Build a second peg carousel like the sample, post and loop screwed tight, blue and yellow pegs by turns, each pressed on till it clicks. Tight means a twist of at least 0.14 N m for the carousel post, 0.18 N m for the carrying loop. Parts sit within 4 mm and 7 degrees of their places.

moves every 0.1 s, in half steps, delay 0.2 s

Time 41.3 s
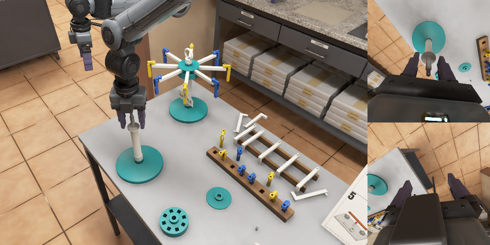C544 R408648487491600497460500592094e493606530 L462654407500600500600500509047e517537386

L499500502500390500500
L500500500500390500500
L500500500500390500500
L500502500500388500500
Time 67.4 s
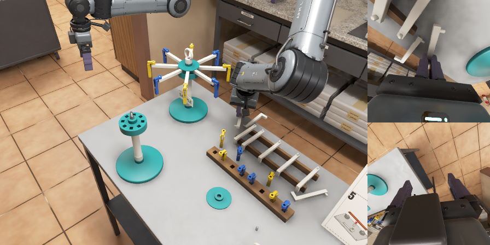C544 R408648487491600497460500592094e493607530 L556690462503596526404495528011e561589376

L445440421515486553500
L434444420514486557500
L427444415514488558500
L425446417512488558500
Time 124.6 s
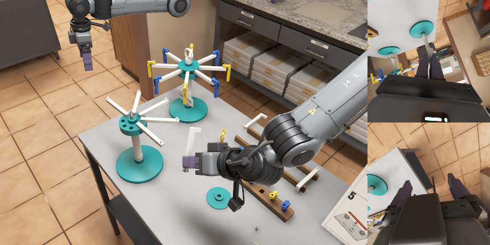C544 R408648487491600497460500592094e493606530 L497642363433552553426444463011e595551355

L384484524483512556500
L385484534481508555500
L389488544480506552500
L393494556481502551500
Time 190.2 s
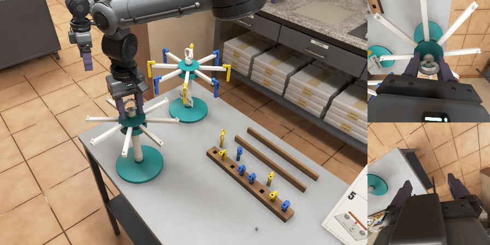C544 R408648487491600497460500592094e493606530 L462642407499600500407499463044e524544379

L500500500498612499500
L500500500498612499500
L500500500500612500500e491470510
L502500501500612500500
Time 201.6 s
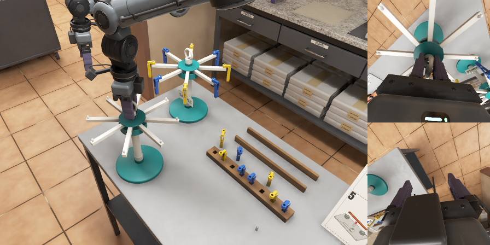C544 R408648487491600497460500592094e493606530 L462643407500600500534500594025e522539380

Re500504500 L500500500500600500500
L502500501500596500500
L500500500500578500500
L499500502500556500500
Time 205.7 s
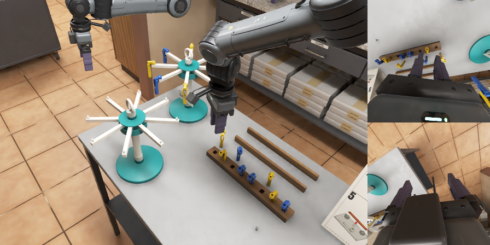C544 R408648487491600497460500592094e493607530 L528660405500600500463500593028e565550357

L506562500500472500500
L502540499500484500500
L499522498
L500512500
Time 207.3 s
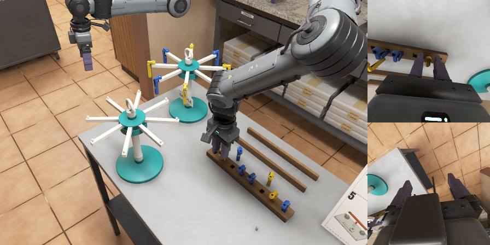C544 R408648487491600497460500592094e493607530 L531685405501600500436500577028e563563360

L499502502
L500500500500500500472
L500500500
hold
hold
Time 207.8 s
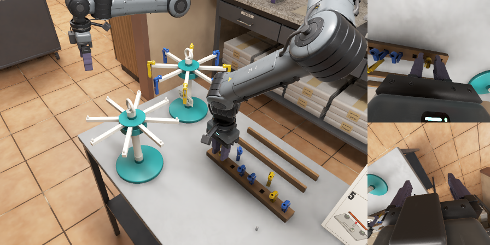C544 R408648487491600497460500592094e493607530 L531686405501600500436500577028e563564361

hold
hold
hold
hold
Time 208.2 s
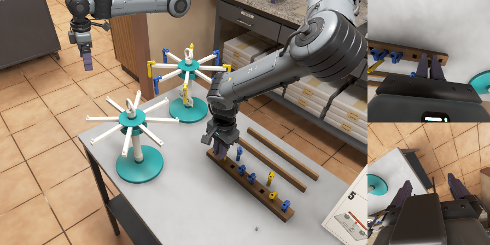C544 R408648487491600497460500592094e493607530 L531686405500600500436500577012e563564361

L500492500
L500482500
L498458499
L494436498500504500500
L479418500499518502500
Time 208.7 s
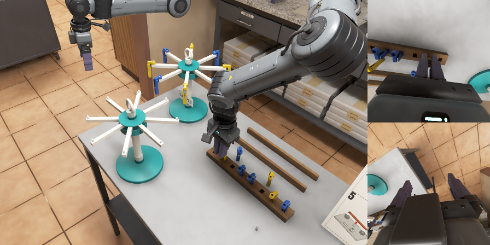C544 R408648487491600497460500592094e493607530 L531682405500600500436500577012e564562360

L461406503499532502500
L439402502500544500500
L424404502500550500500e458446500
L413410503499552502500e448446507
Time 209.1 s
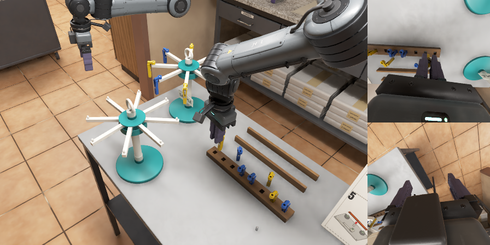C544 R408648487491600497460500592094e493607530 L523662405499600500454500589012e564552357

L410418502499552502500e446452513
L409430504499546502500e447458515
L415444504499538502500
L441474503499524502500
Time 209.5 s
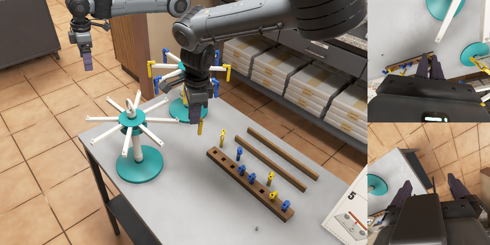C544 R408648487491600497460500592094e493606530 L503644405497600500491499600012e552541360

L468502503500512500500
L489514503
L496512501
hold
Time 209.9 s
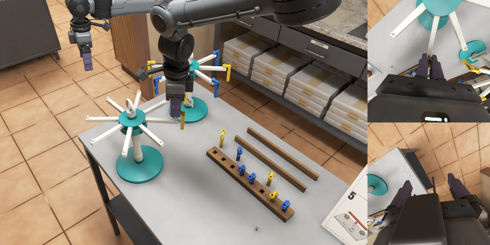C544 R408648487491600497460500592094e493606530 L495642406497600501503500600012e546540362

L501504498
hold
hold
hold
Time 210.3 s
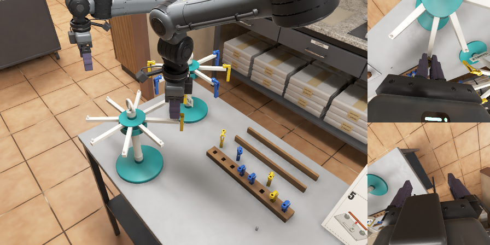C544 R408648487491600497460500592094e493606530 L494643406497600501503500600012e546540362

L502504501
L502508501
L502510501498498499500
L500510500
L500512500
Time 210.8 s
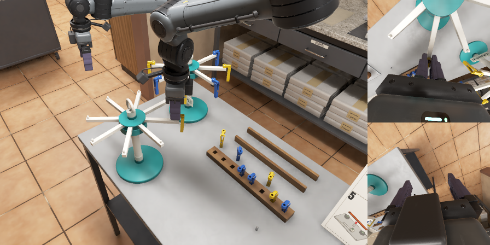C544 R408648487491600497460500592094e493606530 L495644406497600500503500600012e546541362

L500512500
L499510502
L499512502
L500516500
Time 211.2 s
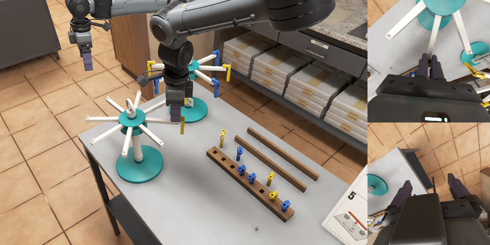C544 R408648487491600497460500592094e493606530 L495646406497600500502501600012e545542363

L498516499
L500514500
hold
hold
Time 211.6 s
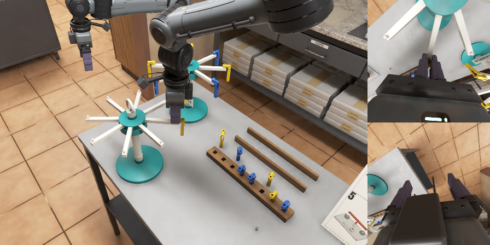C544 R408648487491600496460500592094e493606530 L495647406497600500502500600012e545543363

L499506502
L499502502
L499498502
L500496500500500500516
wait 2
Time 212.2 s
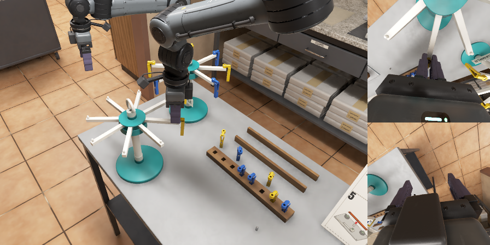C544 R408648487491600497460500592094e493607530 L495647406497600499502501600012e545543363

hold
hold
hold
hold
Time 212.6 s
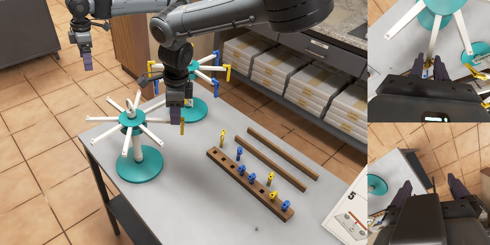C544 R408648487491600497460500592094e493606530 L495647406497600499502501600028e545543363

hold
L500492500
L502480501
L514470496500496500500
L533464489500492500500
L566476476502482501500
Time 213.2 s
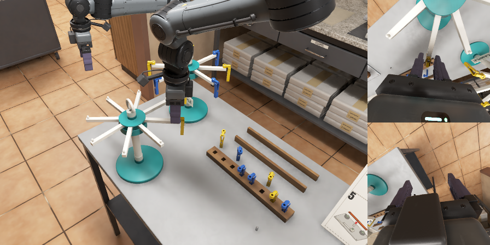C544 R408648487491600497460500592094e493606530 L495644406497600499502501600028e547541362

L596494464502474499500e594492466
L612514461501468498500
L612530461501464498500
L610550462501460498500
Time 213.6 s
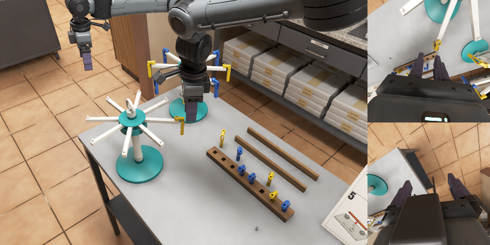C544 R408648487491600496460500592094e493606530 L512640400497600500486500599028e566539355

L601566464501460498500
L586586470501460498500
L570600475501462498500
L549604483501468498500
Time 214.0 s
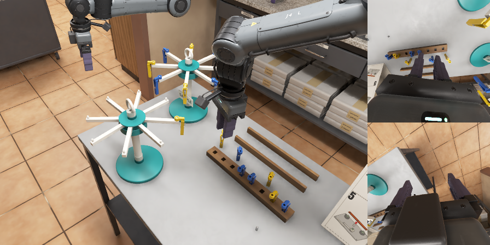C544 R408648487491600496460500592094e493606530 L535652392499600500457500590028e587545354

L530598490500474500500
L512572495500482500500
L502546499500492500500
L498524499
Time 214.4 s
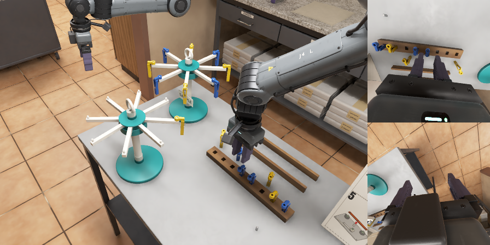C544 R408648487491600497460500592094e493606530 L544674389500600500438500578028e586552355

L500512500
L502506501
L500504500500498500500
hold
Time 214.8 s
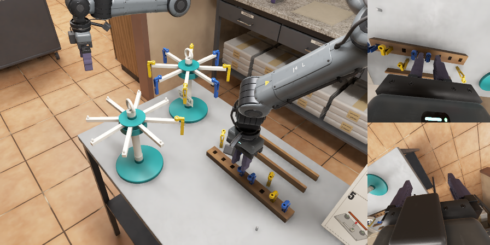C544 R408648487491600497460500592094e493606530 L544679389500600500436500577028e584554355

hold
hold
L498508499
L498518499
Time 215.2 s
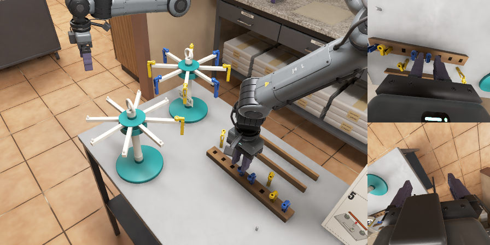C544 R408648487491600497460500592094e493606530 L544680389500600500435500576028e584554355

L498524499
L500524500
L500520500
L500514500
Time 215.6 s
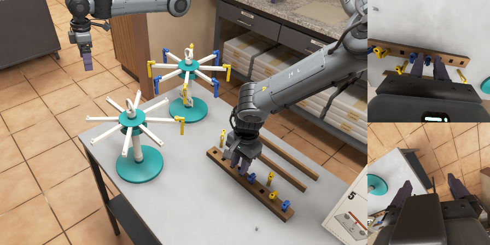C544 R408648487491600497460500592094e493606530 L544684388500600500436500576028e581557356

hold
hold
L500500500501500498472
hold
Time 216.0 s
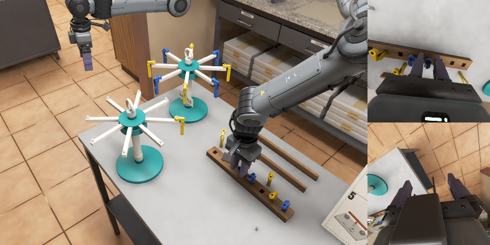C544 R408648487491600497460500592094e493606530 L544686388500600500435500576028e581558356

hold
hold
hold
hold
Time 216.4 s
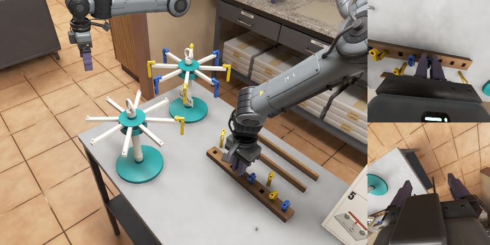C544 R408648487491600497460500592094e493606530 L544686388501600500435500576012e580558356

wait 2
L500492500
L500480500
L500460500
L494440498500506500500
L476428497500524500500
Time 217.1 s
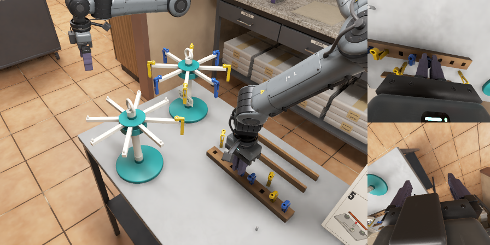C544 R408648487491600497460500592094e493606530 L544684389501600500436501576012e582556356

L453420496502544501500
L431420494502558501500
L418428494502566501500
L410436494502570501500
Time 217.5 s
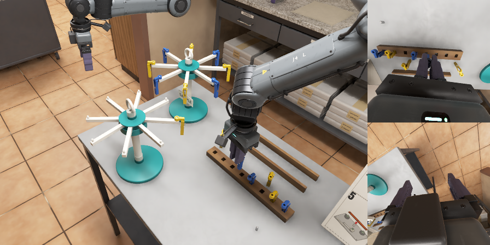C544 R408648487491600497460500592094e493606530 L537667388500600500455499589012e583549354

L408440493502572501500e434474503
L406444493502572501500e429470506
L404448492501572502500
L402452493501572502500
